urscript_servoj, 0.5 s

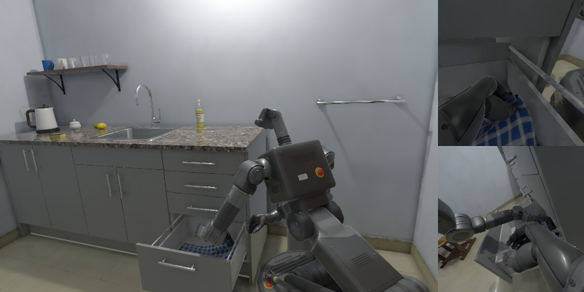R joints 46 22 -96 118 -30 -29 124, 222 189 485, -40 85 -35, 91 42 0, 21, tips 15 28 124, 21 64 125, 4 65 125, -12 65 122, -28 67 109. L joints 31 39 -24 75 -78 66 124, 416 215 297, -43 -48 -77, -66 74 -9, 0, tips 14 -37 125, 17 -52 126, 4 -48 126, -13 -47 122, -27 -49 109. Torso joints 11. Camera -811 829 1250, 88 -41 -24, -43 -90 -6
servoj([0.8112, 0.3842, -1.6714, 2.0611, -0.5201, -0.5010, 2.1595]) # right
rq_move(199) # right
set_thumb([0.015, 0.028, 0.124]) # right
set_index([0.021, 0.064, 0.125]) # right
set_middle([0.004, 0.065, 0.125]) # right
set_ring([-0.012, 0.065, 0.122]) # right
set_little([-0.028, 0.067, 0.109]) # right
servoj([0.5428, 0.6723, -0.4154, 1.3012, -1.3564, 1.1532, 2.1659]) # left
rq_move(255) # left
set_thumb([0.014, -0.037, 0.125]) # left
set_index([0.017, -0.052, 0.126]) # left
set_middle([0.004, -0.048, 0.126]) # left
set_ring([-0.013, -0.047, 0.122]) # left
set_little([-0.027, -0.049, 0.109]) # left
set_torso([0.011])

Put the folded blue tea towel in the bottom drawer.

set_thumb([0.015, 0.029, 0.124]) # right
set_little([-0.028, 0.067, 0.110]) # right
servoj([0.5340, 0.5762, -0.4215, 1.2422, -1.3961, 1.0098, 2.1321]) # left
set_thumb([0.017, -0.063, 0.115]) # left
set_index([0.019, -0.037, 0.119]) # left
set_middle([0.005, -0.041, 0.122]) # left
